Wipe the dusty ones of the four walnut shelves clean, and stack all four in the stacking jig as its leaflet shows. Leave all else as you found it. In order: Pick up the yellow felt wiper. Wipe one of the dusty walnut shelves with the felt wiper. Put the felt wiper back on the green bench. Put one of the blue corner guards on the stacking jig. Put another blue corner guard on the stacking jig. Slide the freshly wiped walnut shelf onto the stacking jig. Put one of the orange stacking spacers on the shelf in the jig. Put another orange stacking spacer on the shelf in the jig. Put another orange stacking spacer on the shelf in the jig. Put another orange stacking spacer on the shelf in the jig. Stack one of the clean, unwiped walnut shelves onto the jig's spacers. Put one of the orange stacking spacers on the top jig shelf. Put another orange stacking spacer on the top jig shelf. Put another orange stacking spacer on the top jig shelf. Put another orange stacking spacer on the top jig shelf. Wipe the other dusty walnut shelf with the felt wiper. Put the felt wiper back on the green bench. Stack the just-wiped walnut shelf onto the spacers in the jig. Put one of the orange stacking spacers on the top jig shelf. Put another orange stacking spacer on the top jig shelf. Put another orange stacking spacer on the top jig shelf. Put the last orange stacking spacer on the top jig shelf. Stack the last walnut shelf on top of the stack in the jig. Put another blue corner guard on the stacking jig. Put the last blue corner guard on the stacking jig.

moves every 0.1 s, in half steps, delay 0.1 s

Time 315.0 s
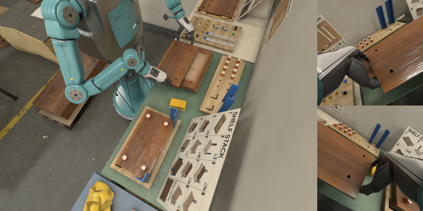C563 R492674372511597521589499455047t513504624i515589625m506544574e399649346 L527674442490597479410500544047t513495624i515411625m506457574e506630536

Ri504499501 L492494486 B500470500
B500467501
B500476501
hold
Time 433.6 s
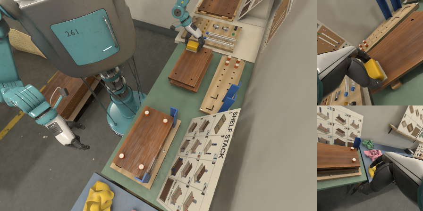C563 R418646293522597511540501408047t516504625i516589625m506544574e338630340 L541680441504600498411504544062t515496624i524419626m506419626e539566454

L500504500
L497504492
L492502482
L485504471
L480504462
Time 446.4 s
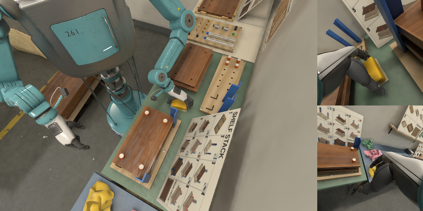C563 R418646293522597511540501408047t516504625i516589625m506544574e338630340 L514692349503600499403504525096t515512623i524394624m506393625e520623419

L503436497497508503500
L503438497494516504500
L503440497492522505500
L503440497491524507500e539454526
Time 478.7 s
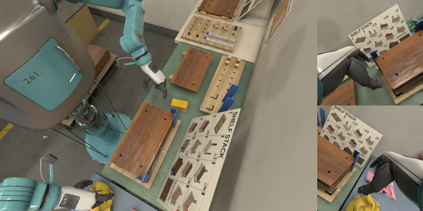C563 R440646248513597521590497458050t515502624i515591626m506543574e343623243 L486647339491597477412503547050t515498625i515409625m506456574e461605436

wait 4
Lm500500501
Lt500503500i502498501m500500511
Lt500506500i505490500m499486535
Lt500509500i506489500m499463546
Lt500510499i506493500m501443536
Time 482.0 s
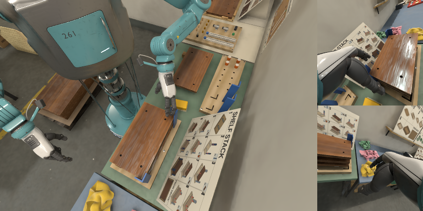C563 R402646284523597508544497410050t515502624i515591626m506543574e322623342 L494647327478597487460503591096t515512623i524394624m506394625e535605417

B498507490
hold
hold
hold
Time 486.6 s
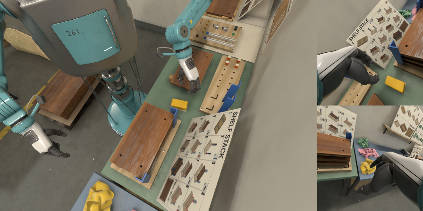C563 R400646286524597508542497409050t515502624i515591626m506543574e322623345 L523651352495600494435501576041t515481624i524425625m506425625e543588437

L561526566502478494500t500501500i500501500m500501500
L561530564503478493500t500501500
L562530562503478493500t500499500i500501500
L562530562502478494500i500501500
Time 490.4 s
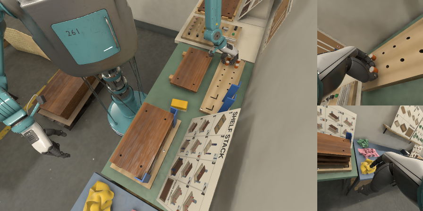C563 R400646286524597508542497409050t515502624i515591626m506543574e322623345 L590690415513599504402512516018t516470624i524438625m506438625e542582447

Lt500501500i500505500m500505500
Lt500501500i500501500m500505500
Lt500495499i499502499m500501499
Lt501489498i499502499m500501499
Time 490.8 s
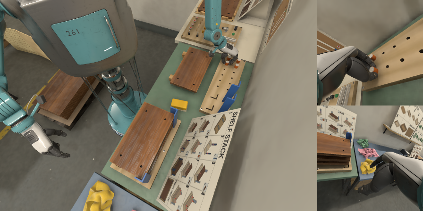C563 R400646286524597508542497409050t515502624i515591626m506543574e322623345 L590690415513599504402512516015t515472625i524441626m506443626e542582447

Lt501487497i499504499
Lt501490497m500503498
Lt501490497i499506498m500505498
L502496501i499507498
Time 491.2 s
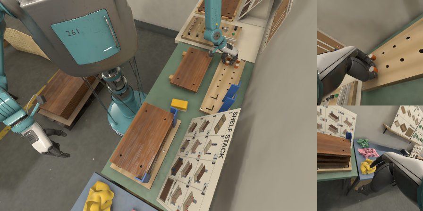C563 R400646286524597508542497409050t515502624i515591626m506543574e322623345 L589690415513599504402512516013t515468624i524440626m506441625e542582447

L503490499
L502484501t501489497
L500480500
L503474499
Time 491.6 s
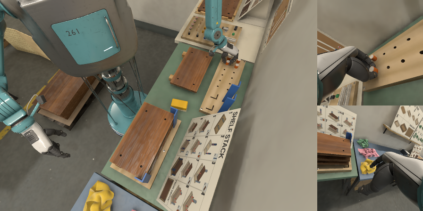C563 R400646286524597508542497409050t515502624i515591626m506543574e322623345 L590688414513599504402512516012t515469624i524441626m506442625e542581447

L500472496
L485472488500502500500
L467472475500506500500
L448464457500510500500
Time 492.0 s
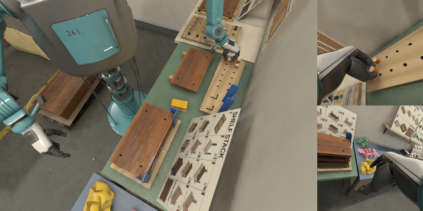C563 R400646286524597508542497409050t515502624i515591626m506543574e322623345 L588682413513599504402512517012t515469624i524441626m506442625e543574448

L434456443500512500500
L427456438499514502500
L427462440499516502500
L425470444500520500500
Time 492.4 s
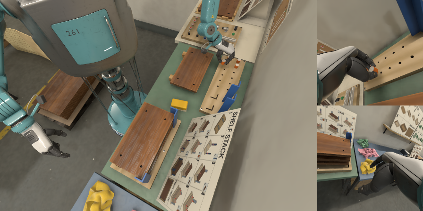C563 R400647285524597508542497409050t515502624i515591626m506543574e322623345 L574673401513599502404512526012t515468624i524441626m506442625e544568448

L421476442500524500500
L419480443500526500500
L420482446499526502500
L421482442499524502500
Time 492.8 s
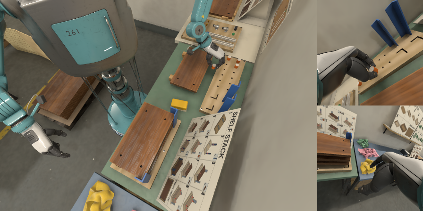C563 R400646286524597508542497409050t515502624i515591626m506543574e322623345 L559668390514599501409512540012t515468624i524441626m506442625e544570447

L423482439500524500500
L419480442500526500500
L419478443499526502500
L418480445499524502500e497548480
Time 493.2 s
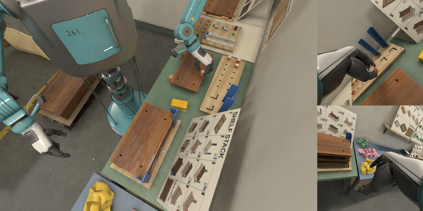C563 R400646285524597508542497409050t515502624i515591626m506543574e322623345 L540664376513599498420512558012t515468624i524441626m506442625e543580445

L416482445500524500500
L418482441500526500500
L420482440500526500500
L420482440500526500500
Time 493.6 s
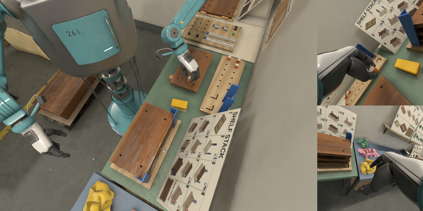C563 R400646285524597508542497409050t515502624i515591626m506543574e322623345 L522659364513599495432512572012t515468624i524441626m506442625e541593439

L420480440499524502500
L419480437499524502500e476560440
L420482435500526500500e473556430
L426488431500528500500e471550429
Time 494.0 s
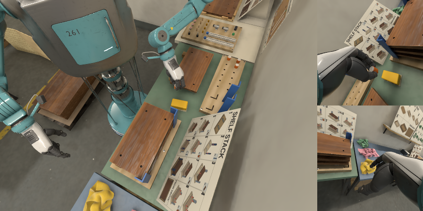C563 R400646285524597507542497409050t515502624i515591626m506543574e322623345 L505655351511599493446512583012t515468624i524441626m506442625e536607426

L433496428500528500500e472540432
L440500422497528501500e471530429
L442502416497528501500
L445502415500530500500
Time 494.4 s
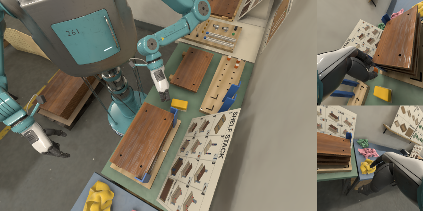C563 R400647286524597508542497409050t515502624i515591626m506543574e322623345 L491655335510599491465512593012t515468624i524441626m506442625e530614411

L447500415500530500500
L451496411499526502500
L457492405499524502500
L464492403497522501500e469488424
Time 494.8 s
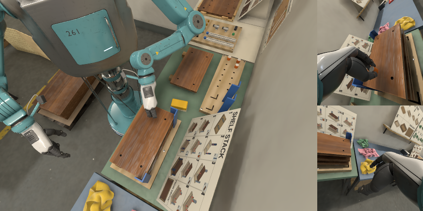C563 R400646286524597507542497409050t515502624i515591626m506543574e322623345 L480654316508599490484511598012t515468624i524441626m506442625e523616395

L469496402497522501500e469482428
L470500405497522501500
L469502407499522502500
L474504405500520500500
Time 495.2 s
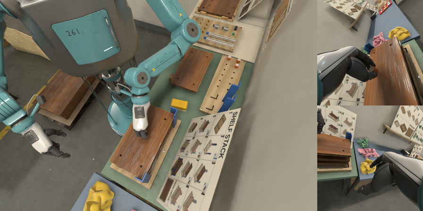C563 R400646285524597507542497409050t515502624i515591626m506543574e322623345 L473654297506599488498512599012t515468624i524441626m506442625e518613383

L481504403498516499500
L495502411497512501500
L506500421497508501500
L511504442497504501500
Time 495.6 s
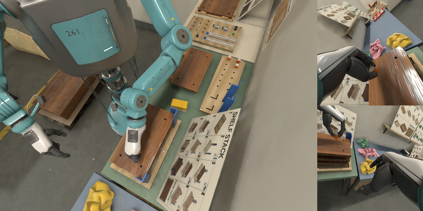C563 R400647285524597508542497409050t515502624i515591626m506543574e322623345 L469654275505599488512512599012t515468624i524441626m506442625e505606367

L507512464499502502500
hold
L501504496
L502502501498500499500
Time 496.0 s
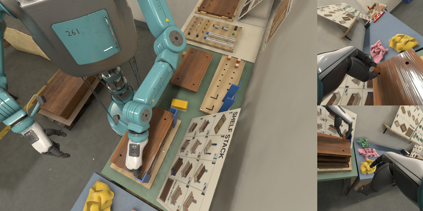C563 R400647285524597508542497409050t515502624i515591626m506543574e322623345 L470655269504599487513512598012t515468624i524441626m506442625e502605365

hold
hold
L505506498
L508512497
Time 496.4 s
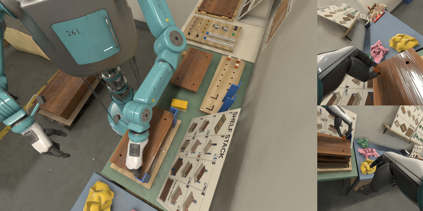C563 R400646285524597508542497409050t515502624i515591626m506543574e322623345 L470656269504599487514513598012t515468624i524441626m506442625e502605365

L503514497
L501510498
hold
L500502500
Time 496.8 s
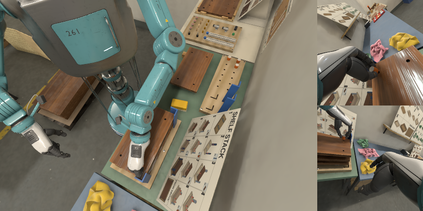C563 R400647285524597508542497409050t515502624i515591626m506543574e322623345 L471658268504599487514512598012t515468624i524441626m506442625e501606365

hold
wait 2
L498500499
L497502501
L497504501
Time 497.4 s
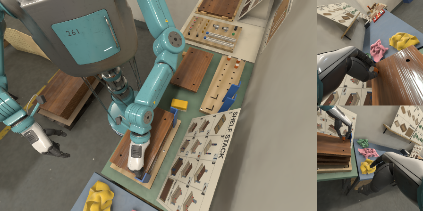C563 R400646286524597508542497409050t515502624i515591626m506543574e322623345 L471658268504599487513513598012t515468624i524441626m506442625e501606365

L500506500
L500506500
L500506500
L500506500
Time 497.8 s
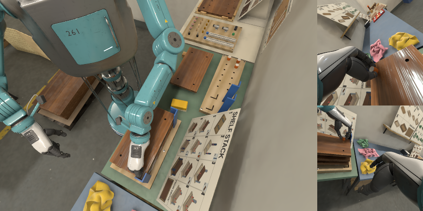C563 R400646285524597508542497409050t515502624i515591626m506543574e322623345 L471660268504599487514513598012t515468624i524441626m506442625e501606365

L502508501
L502508501
L500508500
L500506500
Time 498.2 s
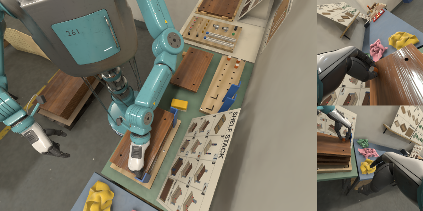C563 R400646285524597508542497409050t515502624i515591626m506543574e322623345 L471661268504599487514513598012t515468624i524441626m506442625e500607365

L500506500
L502506501
hold
L502506501
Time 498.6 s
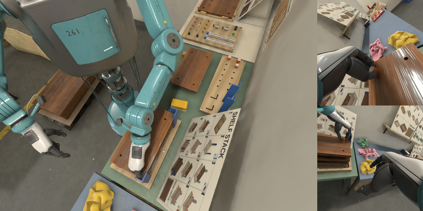C563 R400646286524597508542497409050t515502624i515591626m506543574e322623345 L471662268504599487514513598012t515468624i524441626m506442625e500607365

L501510503503500499500
L500500500500500500500
L502500501500500500500
hold
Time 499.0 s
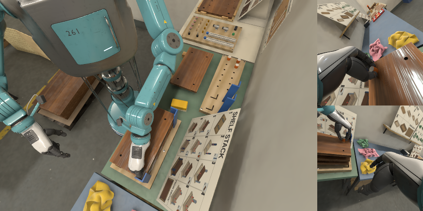C563 R400647285524597508542497409050t515502624i515591626m506543574e322623345 L471662268504599487514513598012t515468624i524441626m506442625e500607365

hold
hold
hold
Lt501491498i499506498
Lt500496499i500502499m500502499
